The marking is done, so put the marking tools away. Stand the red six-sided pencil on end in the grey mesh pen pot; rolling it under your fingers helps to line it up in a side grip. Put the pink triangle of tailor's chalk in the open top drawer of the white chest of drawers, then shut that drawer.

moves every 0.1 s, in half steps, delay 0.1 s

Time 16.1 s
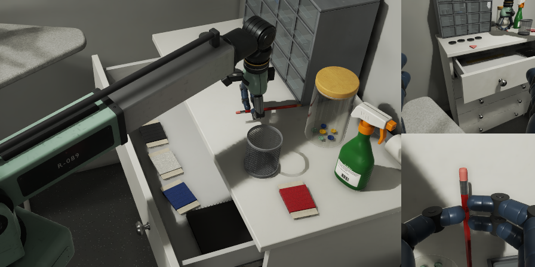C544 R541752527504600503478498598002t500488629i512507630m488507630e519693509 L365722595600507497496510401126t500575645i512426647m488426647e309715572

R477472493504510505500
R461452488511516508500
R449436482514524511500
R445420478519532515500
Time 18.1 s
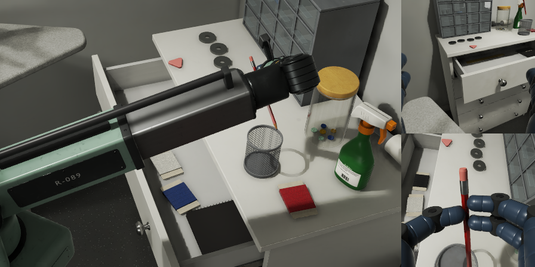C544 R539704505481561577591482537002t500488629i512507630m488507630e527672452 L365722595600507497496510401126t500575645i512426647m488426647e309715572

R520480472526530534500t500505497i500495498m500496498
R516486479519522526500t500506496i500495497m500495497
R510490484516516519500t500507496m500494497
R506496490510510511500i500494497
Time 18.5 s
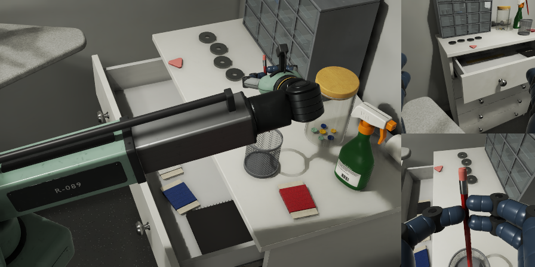C544 R542701500485546588598497519001t500488629i512507630m488507630e528677442 L365722595600507497496510401126t500575645i512426647m488426647e309715572

hold
Rt500508496
hold
hold
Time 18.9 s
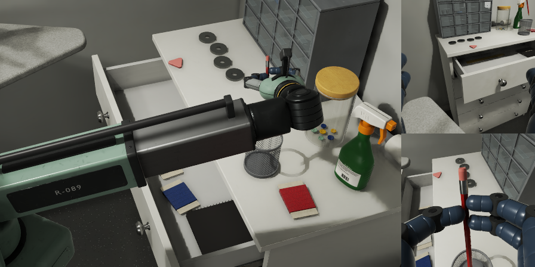C544 R543701500486542590599500515001t500488630i512506631m488507631e527679440 L365722595600507497496510401126t500575645i512426647m488426647e309715572

hold
hold
R498498501
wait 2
R500512500
R500528500
R500552500
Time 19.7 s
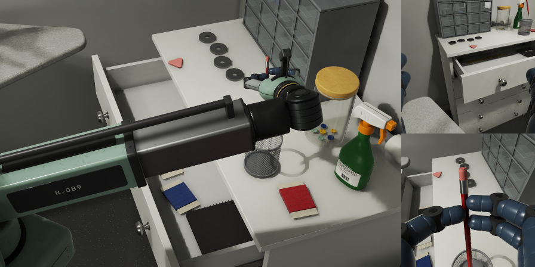C544 R543702500486542590599500515001t500489630i512507631m488507631e527679440 L365722595600507497496510401126t500575645i512426647m488426647e309715572

R503568501
R503584501
R503588501
R502584499
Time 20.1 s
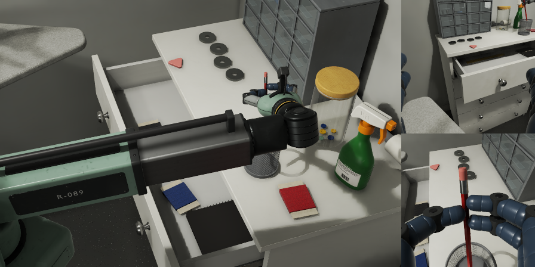C544 R543714500486542590599500516001t500489630i512507631m488507631e527689440 L365722595600507497496510401126t500575645i512426647m488426647e309715572

R502574499500500500500
R502558499
R500542500
R500526500
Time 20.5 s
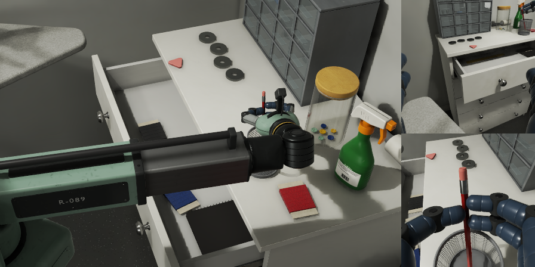C544 R544726500486542590599500516001t500489630i512507631m488507631e528700440 L365722595600507497496510401126t500575645i512426647m488426647e309715572

R500516500
hold
hold
hold
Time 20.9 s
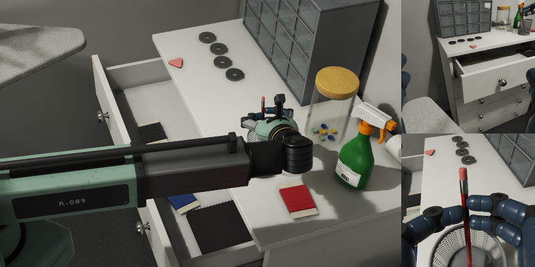C544 R544729500486542590599500516001t500489630i512507631m488507631e528703440 L365722595600507497496510401126t500575645i512426647m488426647e309715572

Rt500506496i500495497m500495497
Rt500502499i500498499m500498499
Rt500499500i500501500m500501500
Rt500497500i500503500m500503500
Rt500494500i500506500m500506500
Rt500486500i500516500m500516500
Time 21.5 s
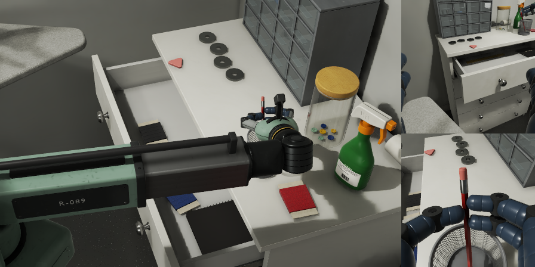C544 R544729500486542590599500516004t500487630i512508631m488508631e528703440 L365722595600507497496510401126t500575645i512426647m488426647e309715572

Rt500490500m500514500
hold
hold
hold
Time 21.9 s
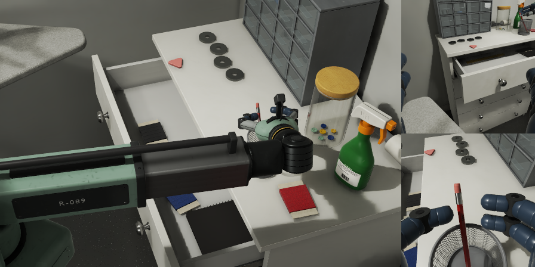C544 R544729500486542590599500516028t500476630i512522631m488522631e528703440 L365722595600507497496510401126t500575645i512426647m488426647e309715572

hold
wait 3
R498484496t500498500i500502500m500502500
R499466494t500495500i500504500m500505500
R496444495500502500500t500496500
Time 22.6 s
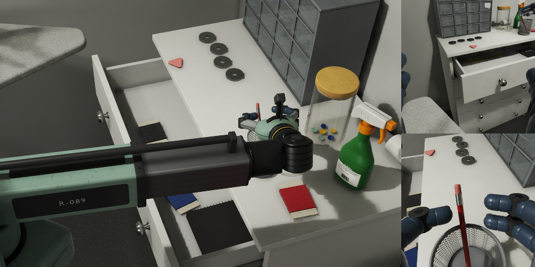C544 R544728500486542590599500516032t500475630i512524631m488524631e528703440 L365722595600507497496510401126t500575645i512426647m488426647e309715572

R491430504498504501500t500496500i500504500m500504500
R478426524496506502500t500496500i500504500m500504500
R463432547495510503500t500496500i500504500m500504500
R444452576492516502500t500495502i500505502m500505502
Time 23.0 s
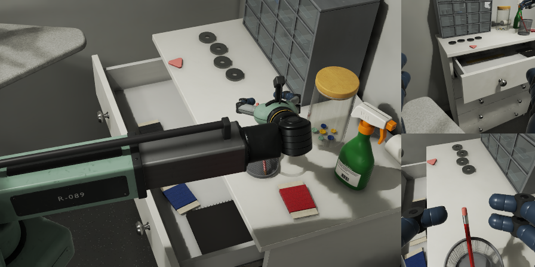C544 R542717501488543589599500513042t500470630i512529631m488529631e525694440 L365722595600507497496510401126t500575645i512426647m488426647e309715572

R430470599489520501500t500497501
R420488615487524502500t500495506i500506506m500506506
R418502620487524502500t500495506i500507508m500506508
R417512623487524502500t500494508i500505507
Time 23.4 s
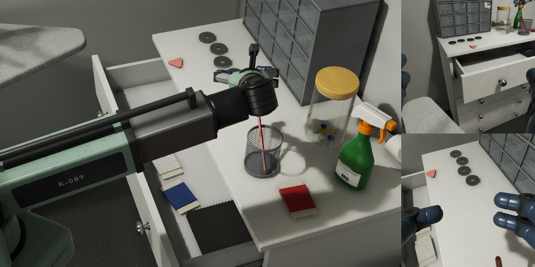C544 R530713518498549587600502501053t500465633i512535635m488535635e510686453 L365722595600507497496510401126t500575645i512426647m488426647e309715572

R417520623487524502500i500504505m500504505
R418528620487524502500t500495507i500504506m500505506
R418534620487524502500t500497504i500503504m500503504
R419540617487524502500t500497504i500504504m500504504
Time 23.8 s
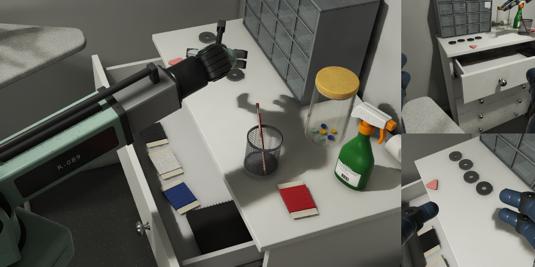C544 R516717539510556582599503486067t500458642i512542643m488542643e492686472 L365722595600507497496510401126t500575645i512426647m488426647e309715572

R421546616487524502500t500497502
R422552614487524502500i500502502m500502502
R424556613487522502500
R425562610489522501500
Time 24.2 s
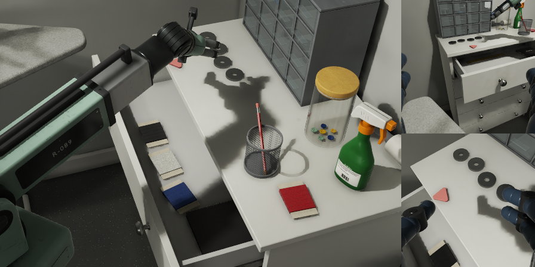C544 R502725559520562575596502472074t500454645i512545646m488545646e476689491 L365722595600507497496510401126t500575645i512426647m488426647e309715572

R428566608490520503500
R435570599490520503500
R442566586492518502500
R453556567494514501500
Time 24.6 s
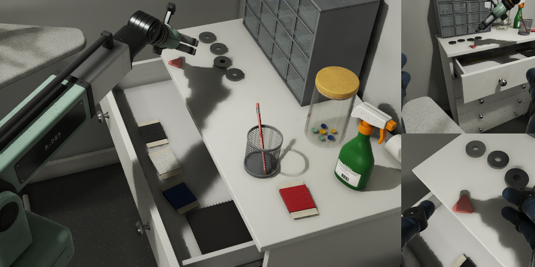C544 R490737577528567568592501461074t500454645i512545647m488545647e462696511 L365722595600507497496510401126t500575645i512426647m488426647e309715572

R466542548496510500500
R482526527
R493512512498502501500
hold
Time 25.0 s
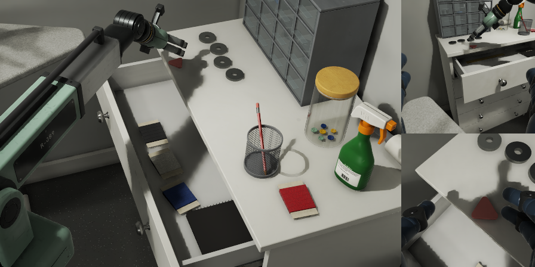C544 R484745585532569565590500455074t500454645i512545647m488545647e455702522 L365722595600507497496510401126t500575645i512426647m488426647e309715572

R500498500
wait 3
R501498497
R503498496
hold
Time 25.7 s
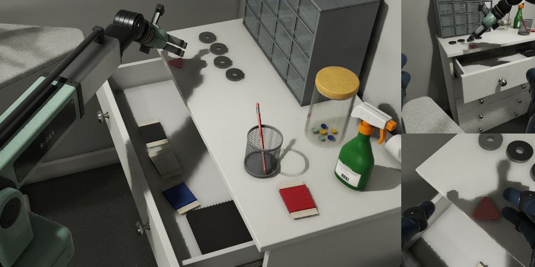C544 R484745585532569564590500456074t500454645i512545647m488545647e455702522 L365722595600507497496510401126t500575645i512426647m488426647e309715572

hold
hold
R497510508
R495520518
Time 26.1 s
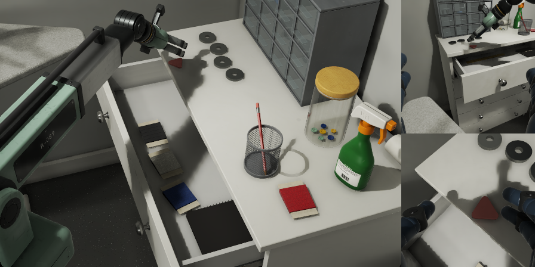C544 R485745585532569564590500456074t500454645i512545647m488545647e455702523 L365722595600507497496510401126t500575645i512426647m488426647e309715572

R491534527
R492538529
R492538524
R494532516
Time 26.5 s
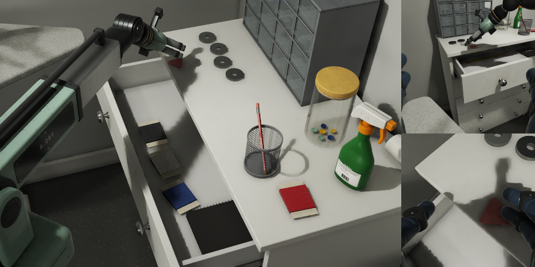C544 R483750589532570564590500456074t500454645i512545647m488545647e454706526 L365722595600507497496510401126t500575645i512426647m488426647e309715572

R497522508
R499514503
hold
hold
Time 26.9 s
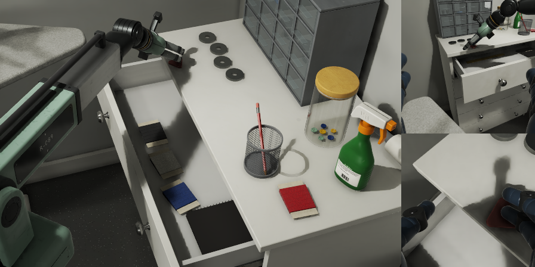C544 R483754591532569565590500456074t500454645i512545647m488545646e454710528 L365722595600507497496510401126t500575645i512426647m488426647e309715572

hold
R507502492
R514502482
R520502468
R528502457
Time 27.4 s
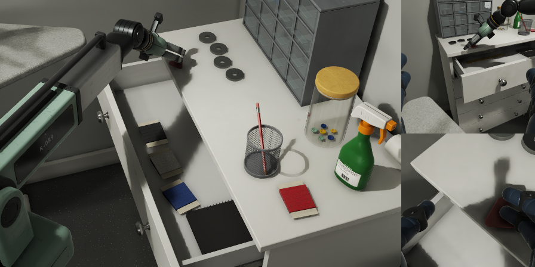C544 R484754589532569565590499456073t500454645i512545647m488544646e454710527 L365722595600507497496510401126t500575645i512426647m488426647e309715572

R535500445499502503500
R543500437
R546502431
R545502429498500501500m500503501
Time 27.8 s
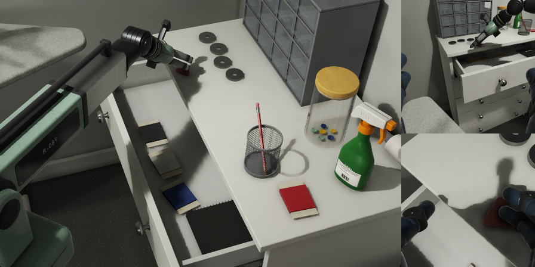C544 R490754580532570564589500455073t500454645i512545647m488543646e458710520 L365722595600507497496510401126t500575645i512426647m488426647e309715572

R542502435m500504501
R537502444
R530502456m500505500
R524502466m500505500
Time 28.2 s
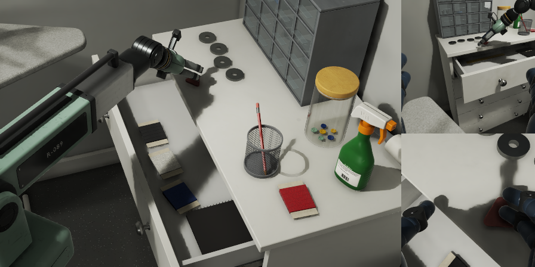C544 R496754570532570564590499456073t500454645i512545647m488543647e463710510 L365722595600507497496510401126t500575645i512426647m488426647e309715572

R515502477499500503500
Rm500505500
hold
hold
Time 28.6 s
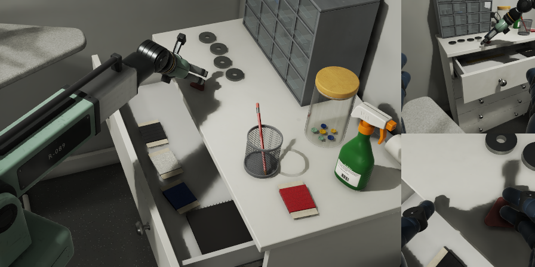C544 R499754567532570564590500456074t500454645i512545647m488545647e466709507 L365722595600507497496510401126t500575645i512426647m488426647e309715572

hold
R502496499498500501500
R504490498496498502500t500503498i500497497m500499497
R507486496488494503500t500505500i500497500m500497500
R513484494478486506500t500509500i500495500m500492500
R518488491464478509500t500512498i500492501m500490500
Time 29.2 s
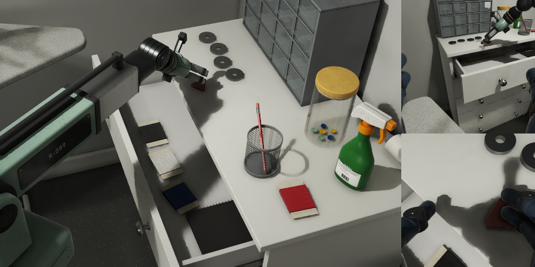C544 R499753566530573561591499458069t500457644i512543646m488544646e468706508 L365722595600507497496510401126t500575645i512426647m488426647e309715572

R523492489454472511500t500503494i500490485m500490485
R527498487448468512500t500503489
R528500484445466511500t500503489i500499493m500499493
R526500485445466511500t500502497i500504504m500504504
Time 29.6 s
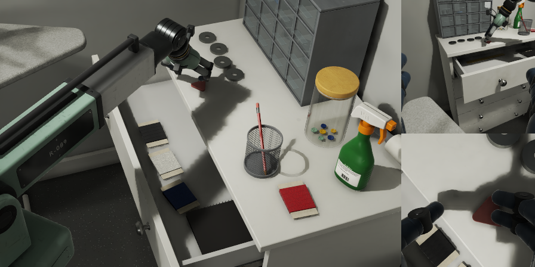C544 R502752564518587547596495471050t500465639i512531636m488532636e477700515 L365722595600507497496510401126t500575645i512426647m488426647e309715572

R524500486448468512500t500497500i500500497m500499497
R522500489456474510500t500497500
R516500492466480508500t500501495m500497494
R509498496480488505500t500503497i500500501m500501500
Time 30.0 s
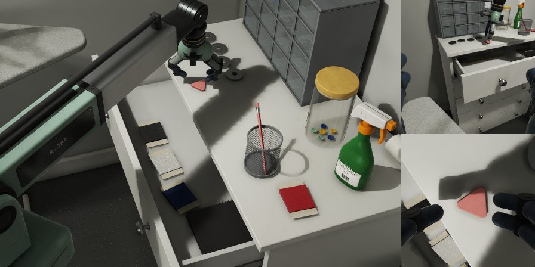C544 R506753561506598520600496492050t500465635i512532633m488532633e488695528 L365722595600507497496510401126t500575645i512426647m488426647e309715572

R504498498t500507496i500497500m500497500
Rt500500501i500499499m500499499
Rt500501502i500496498m500496498
Rt500497500i500501499m500502499
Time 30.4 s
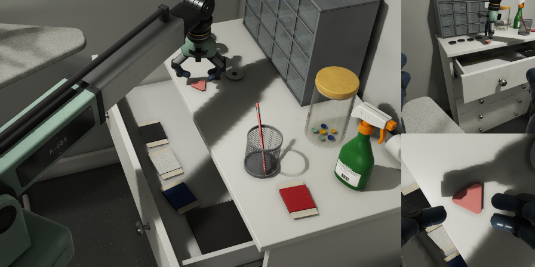C544 R507753561503599512600497498043t500470630i512530631m488530631e491694533 L365722595600507497496510401126t500575645i512426647m488426647e309715572

Rt500499498i500502500m500502500
hold
hold
R500500500
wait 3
R500512500496502500500
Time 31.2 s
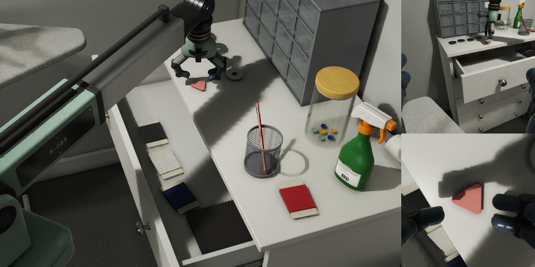C544 R507753561503599512600497497046t500468630i512531631m488531630e491694533 L365722595600507497496510401126t500575645i512426647m488426647e309715572

R501526502491504500500
R499536503490504498500
R499538503490504498500
R500530500
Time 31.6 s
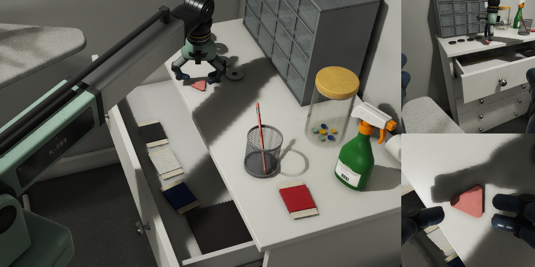C544 R507757561503600508600497496046t500468630i512531631m488531630e491697535 L365722595600507497496510401126t500575645i512426647m488426647e309715572

R500520500
R500508500
hold
hold
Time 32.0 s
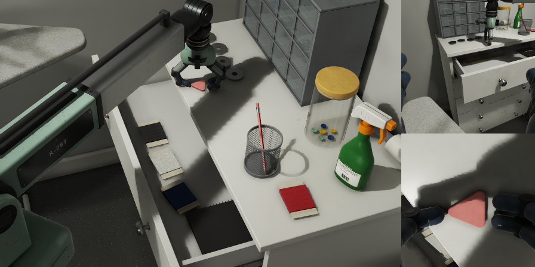C544 R507761561504600505600496495046t500468630i512531631m488531630e491701537 L365722595600507497496510401126t500575645i512426647m488426647e309715572

Rt500504500i500495500m500495500
Rt500505500
Rt500506500i500495500m500495500
Rt500505500i500495500m500495500
Ri500495500m500495500
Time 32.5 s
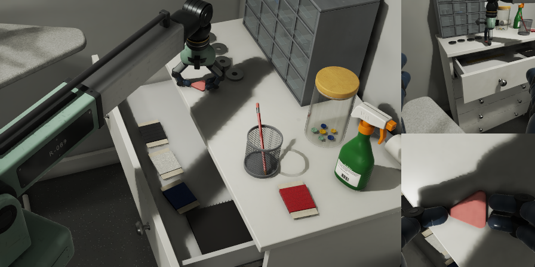C544 R507762561504600505600496495037t500473629i512527630m488527630e491701537 L365722595600507497496510401126t500575645i512426647m488426647e309715572

Rt500498500i500498500m500501500
Rt500500499m500499499
Rt500502498i500499499m500498499
hold
Rt500504499i500497499m500497499
hold
Rt500503500
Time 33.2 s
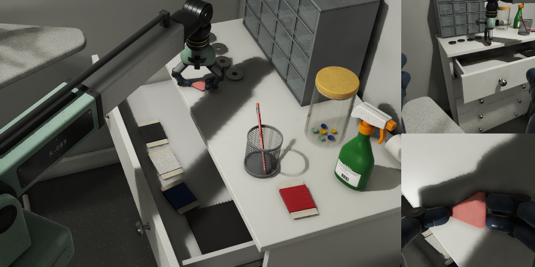C544 R507762561504600505600496495034t500473629i512525630m488525630e491701537 L365722595600507497496510401126t500575645i512426647m488426647e309715572

hold
R500496500
R500490500
R500484500
R500476500
R501470497t500503499i500497499m500497500
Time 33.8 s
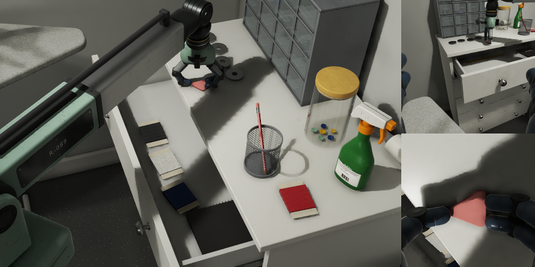C544 R507760561504600505600496495033t500474629i512524630m488524630e491700537 L365722595600507497496510401126t500575645i512426647m488426647e309715572

R501466497
R499464498
R500470500
hold
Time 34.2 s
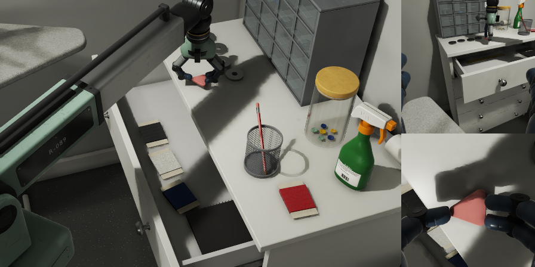C544 R507755561504600505600496495033t500474629i512524630m488524631e491694537 L365722595600507497496510401126t500575645i512426647m488426647e309715572

hold
hold
hold
R485498505500502500500
R466500512500506500500
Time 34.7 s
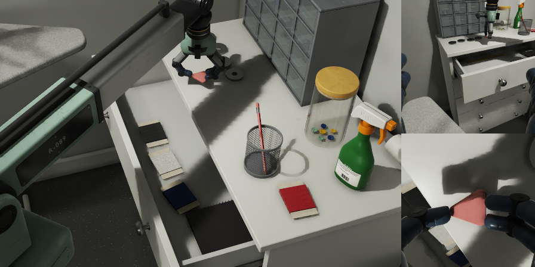C544 R507753561504600505600496495033t500474629i512524630m488524631e491693537 L365722595600507497496510401126t500575645i512426647m488426647e309715572

R438500524500512500500
R418500533500516500500
R396502542500520500500
R383502548500522500500
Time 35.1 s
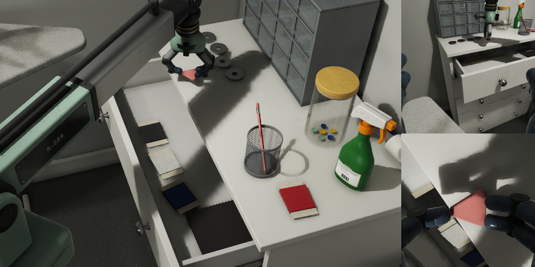C544 R497753565505600505599496488033t500474629i512524630m488524631e479694541 L365722595600507497496510401126t500575645i512426647m488426647e309715572

R381508547500522500500
R386514544501522502500
R407530537501518502500
R427548529501514502500
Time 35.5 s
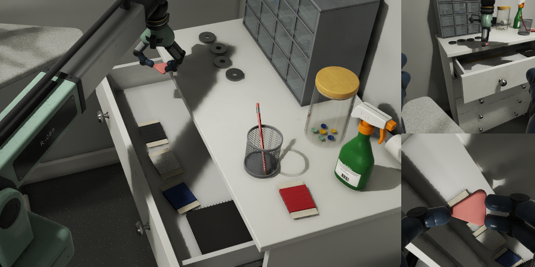C544 R479755572505600505597496476033t500474629i512524630m488524631e465695547 L365722595600507497496509401126t500575645i512426647m488426647e309715572

R455572517500510500500
R474590510
R491600504
R498606501m500496498
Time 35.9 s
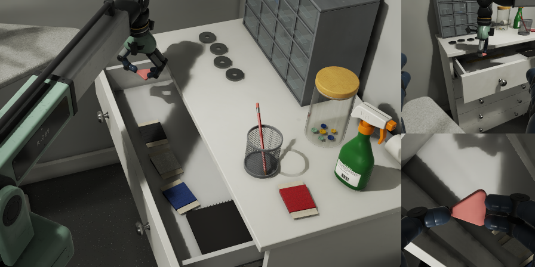C544 R468768576505600504595496469033t500474629i512524630m488524631e457708551 L365722595600507497496509401126t500575645i512426647m488426647e309715572

R499606498
R501602497
R501588497
R502574499
